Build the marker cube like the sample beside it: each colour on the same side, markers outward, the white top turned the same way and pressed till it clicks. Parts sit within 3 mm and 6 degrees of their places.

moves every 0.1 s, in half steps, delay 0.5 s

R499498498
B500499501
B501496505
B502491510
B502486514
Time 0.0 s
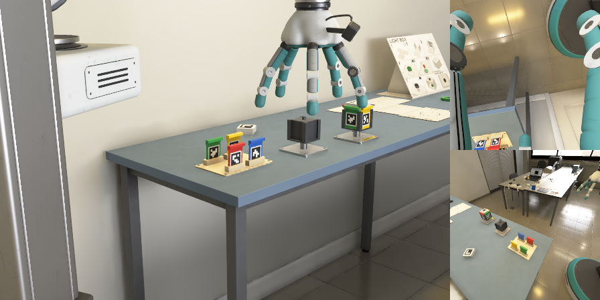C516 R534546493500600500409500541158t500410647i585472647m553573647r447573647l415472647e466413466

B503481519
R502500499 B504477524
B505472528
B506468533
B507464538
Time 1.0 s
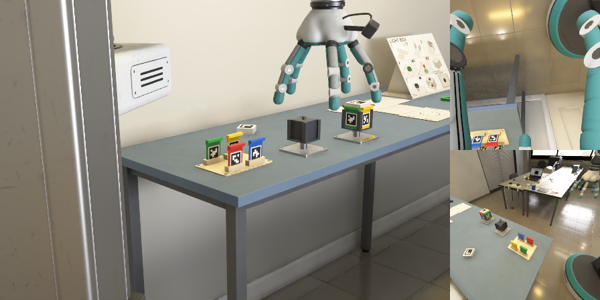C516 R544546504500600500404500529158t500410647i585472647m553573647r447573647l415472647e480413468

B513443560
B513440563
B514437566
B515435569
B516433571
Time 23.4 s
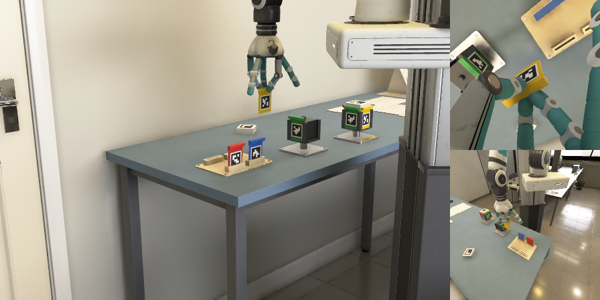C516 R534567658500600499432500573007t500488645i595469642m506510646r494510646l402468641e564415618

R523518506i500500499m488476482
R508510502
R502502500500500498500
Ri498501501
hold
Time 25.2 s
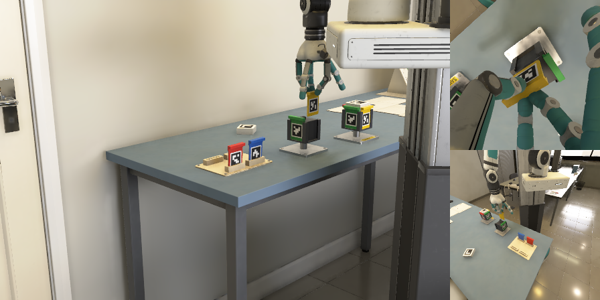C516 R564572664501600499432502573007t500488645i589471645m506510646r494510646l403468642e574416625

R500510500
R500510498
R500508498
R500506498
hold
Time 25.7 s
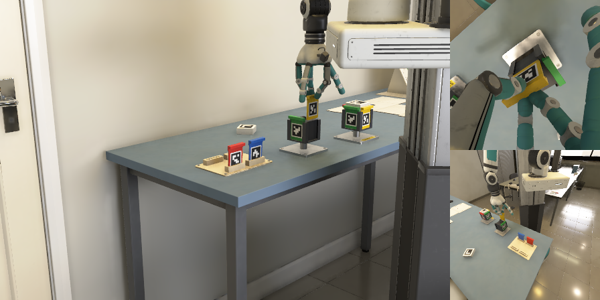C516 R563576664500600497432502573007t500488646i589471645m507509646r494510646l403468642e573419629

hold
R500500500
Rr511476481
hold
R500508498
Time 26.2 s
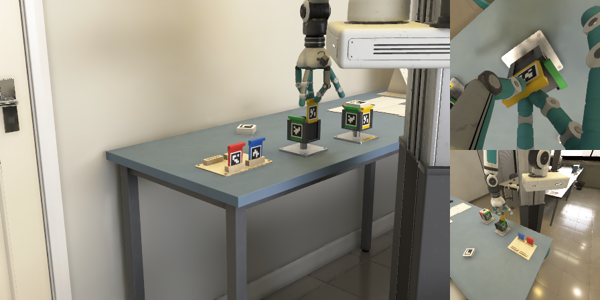C516 R563578664500600497432502573007t500488646i589471645m507509646r494510646l403468642e573420631

R500518498
R500530500
R500538500t500529477m491475482r510476481
R500540500
R500538498t500523484m493480487r509482487
R500528498t500508495m498493496r503493496
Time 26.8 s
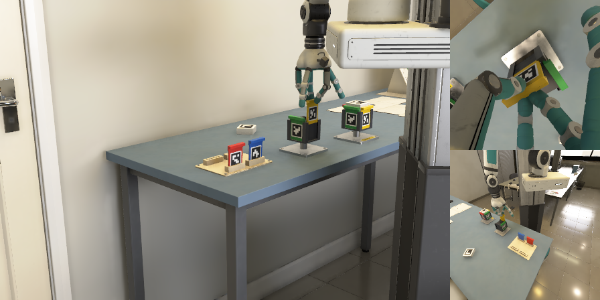C516 R563580664500600497432502573007t500488646i589471645m507509646r494510646l403468642e572422633

R500518498t500499500m500501500r499500500
R500508498r500501500
R500502498m500501500r500501500
Rt500500499m501500499r500500499
Rt500498499m502502499r498502499
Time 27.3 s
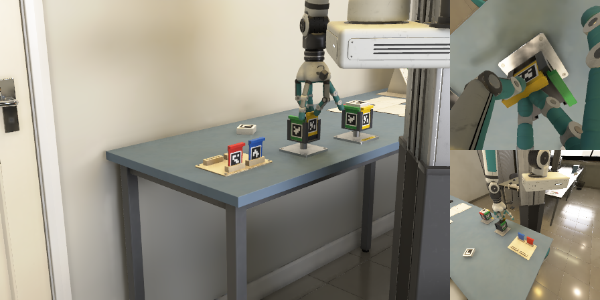C516 R563590664500600497432503573008t500488646i589471645m507510646r494510646l403468642e570429641

Rt500493500i508497496m506506500r495506500l495498496
Rt500491500i515495491m507508500r494507500l491497494
Rt500494501i515495491m504505501r496505501l488496491
Rt500498501i513496491l490497492
R500488498i510497492l493498494
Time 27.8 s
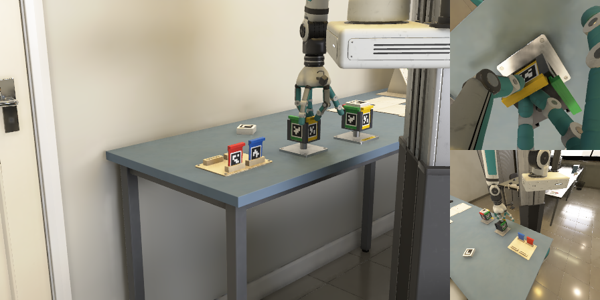C516 R563591664500600497432502573012t500485646i589471645m508512646r493512646l403468642e570430642

R499476498
R493464494i504499496l497499497
R484462488i503499497
R458474471i503499497
R431490453502500500500l497499498
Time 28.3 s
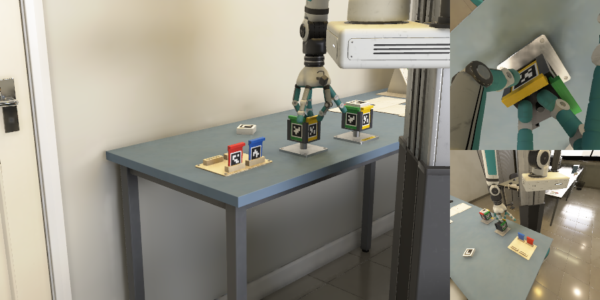C516 R563591664500600497432502573029t500477647i607465634m513518647r487518646l391464632e570429642

R408498439i504499496
R396500430502500500500i503499497l498500498
R392502427
R395508425502500500500
R403528431
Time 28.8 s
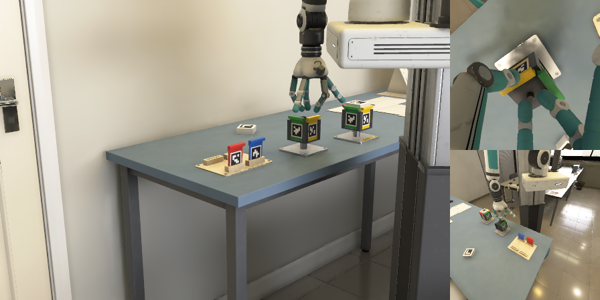C516 R557584660500600497432502573029t500477647i610464632m513518647r487518646l389464631e565423633

R419544443
R447542465
R472528481
R491514494
hold
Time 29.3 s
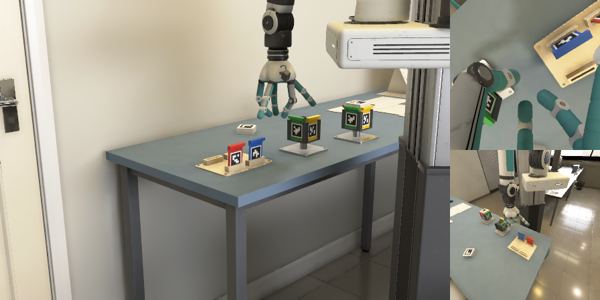C516 R532585643501600500432501573029t500477647i611464631m513518647r487518646l387464629e549424624

hold
hold
R500508498501500502500
R500518498t500502500i502499498m499499500r501499500
R500524498r500499500
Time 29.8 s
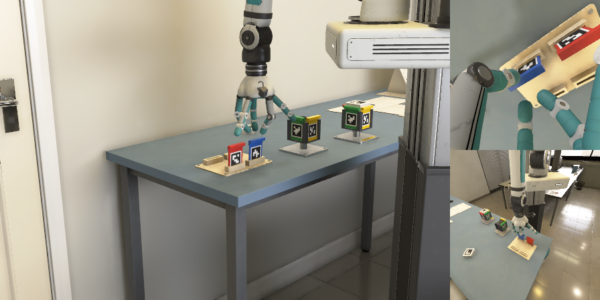C516 R519593635501600500432501573029t500477647i611464631m513518647r487518646l387464629e536431622

R500526500t500507496i500500499m496495497r503495497l503501502
R500520500t500502500i501500499m499499500r500499500l501500500
R502512499t500503501m498497501r502497501
R502504499i503499497l498499499
Rt500504500m497496500r503497500
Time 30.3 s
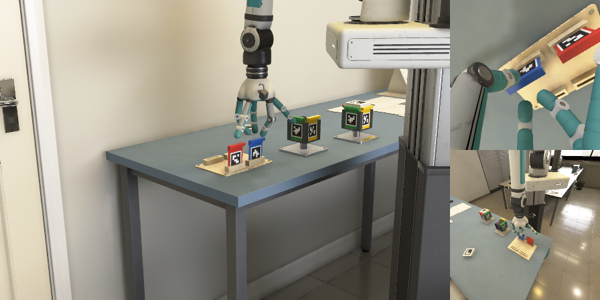C516 R519596635499600500432499573028t500478647i612464631m513518647r487518646l387464629e534434623

Rt500505500m497495500r503495500
Rt500505500m497495500r503496500
Rt500505500m497495500r503496500
Rt500507496i502499498m496494496r504495496l501500501
R504500501t500519487i499500500m490486488r510486489l503501503
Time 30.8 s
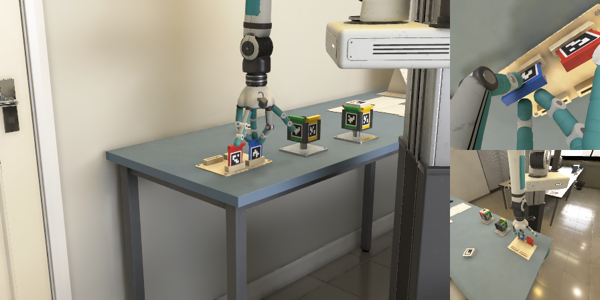C516 R519600634499600500432499573019t500483647i610464632m510515647r489515647l387463628e532437625

Rt500528477i497501503m485478480r515479481l506502505
Rt500530476i494502505m484477480r515478481l507502506
Ri495502504m485477480l506502505
Ri495502504r514477481l506502505
Ri495502504l506502505
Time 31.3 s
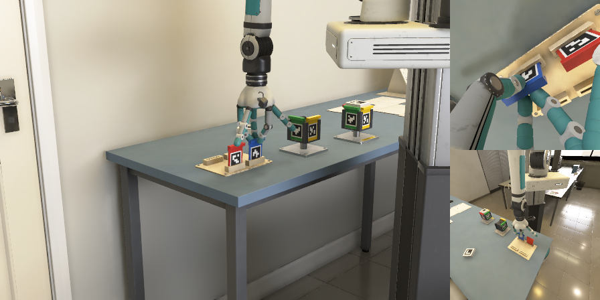C516 R519600634499600500432499573010t500487647i610464632m508511647r493511647l387463629e532437625

R502494499l506502504
R502486499i498500501r513477481l503501502
R502464500
R504432501
R511408507500492500500
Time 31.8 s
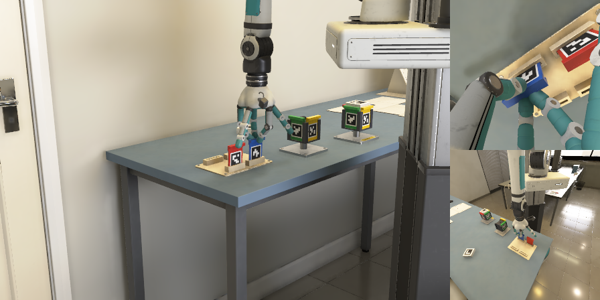C516 R519600635499600500432499573008t500489646i603467637m506511646r494511646l395466636e532437625

R521396515500482500500
R536400531500466498500i503499498m486476480
R554416550500448498500
R567444563499434498500
R572472567499428498500
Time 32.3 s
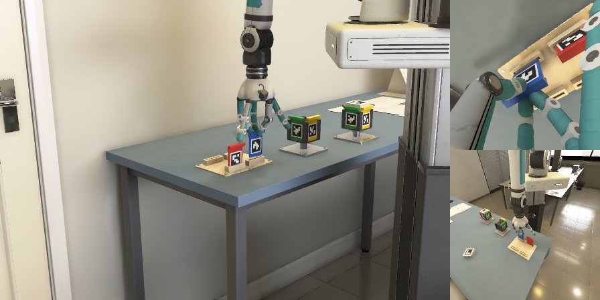C516 R519592635499600500432499573008t500489646i597468642m506511646r494511646l403468642e537430621

R574492569500426498500
R573500571500426498500
R575500572500424498500
R578500570501424496500t500528478m487475480r512476481
R576500570503426497500
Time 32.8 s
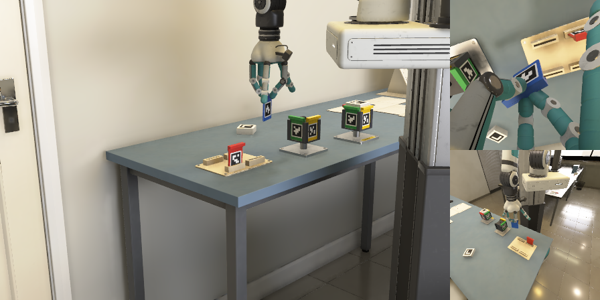C516 R532569646499600500407500537008t500489646i597468642m506511646r494511646l403468642e561414614

R572502567502428499500
R563506556502438499500
R547512542500454498500
R529516525500470498500
R514516512
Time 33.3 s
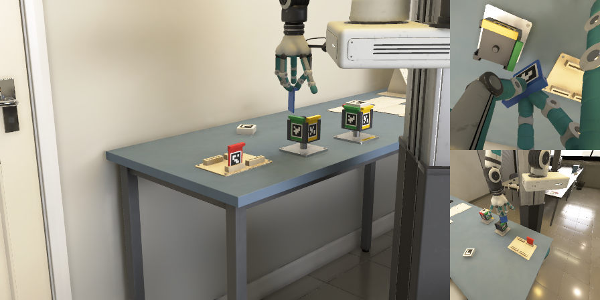C516 R550568663500600499403500476008t500489646i597468642m506510646r494510646l403468642e569415621

R503514503502496499500
hold
hold
hold
hold
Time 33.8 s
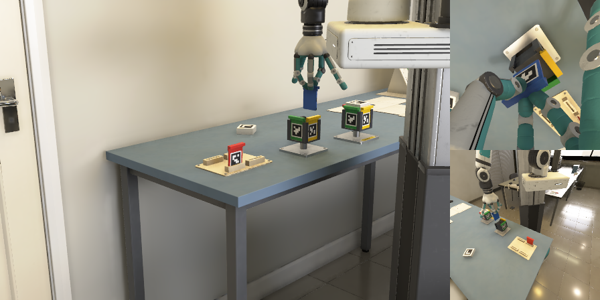C516 R564571676501600500427500432008t500489646i597468642m506510646r494510646l403468642e575419629

hold
R499498498m488475480r511476482
hold
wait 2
R500504498
R501508496500500502500
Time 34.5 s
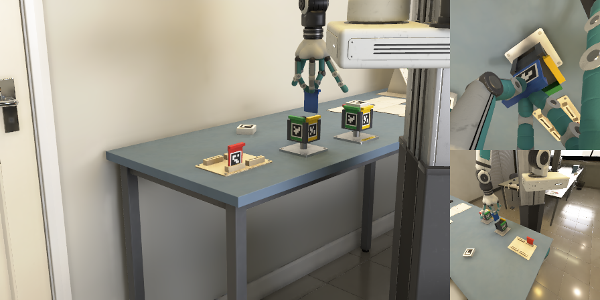C516 R564572676501600501427502432008t500489646i597468642m506510646r494510646l403468642e574419630

R501510496
R500512498
R500512498
R500510498
R500508498
R500508498m489474480r510475482
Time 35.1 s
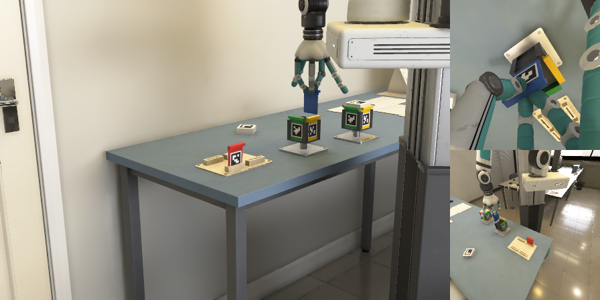C516 R564573676500600501427501432008t500489646i597468642m507510646r493510646l403468642e574420631

R500508498
R500508500
hold
hold
hold
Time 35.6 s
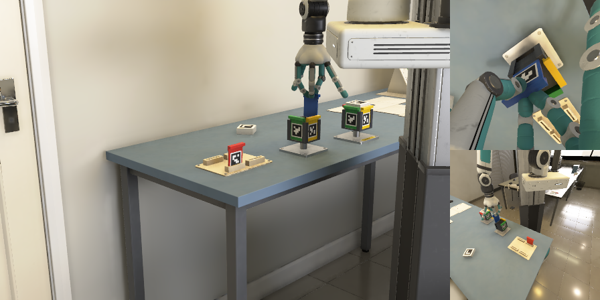C516 R564576676500600501427501432008t500489646i597468642m507510646r493510646l403468642e574422634

R500508498
R500518498
R500530498
R500538498
R500540498
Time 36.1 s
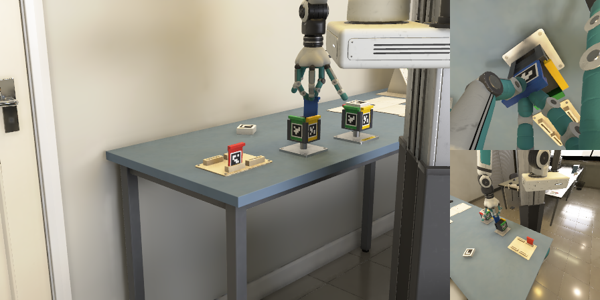C516 R564578676500600501427501432007t500489646i597468642m507510646r493510646l403468642e573422635

R500536498t500523484m490481486r507481487l498499499
R500528498t500508495i501500500m497493496r502493496l499500500
R500518498t500499500m501500500r500501500
R500508498l501500501
R500502498m501500500r500501500
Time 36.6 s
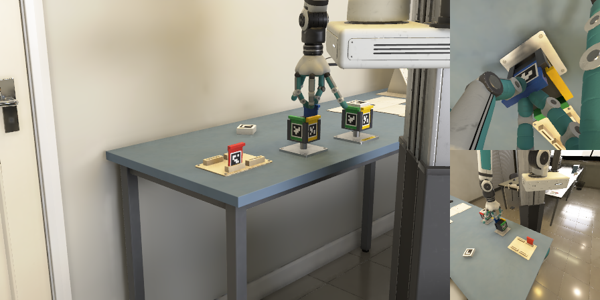C516 R564586676500600500427501432007t500489646i597468642m507510646r493510646l403468642e572428641

Rt500500499i499500501m500500499r499500499
Rt500498499i500500501m502502499r498502499l498500499
Rt500493500i505498496m505506500r495505500l494498496
Rt500490500i507498495m506507500r494507501l492498494
Rt500494500i512496491m504505500r496505501
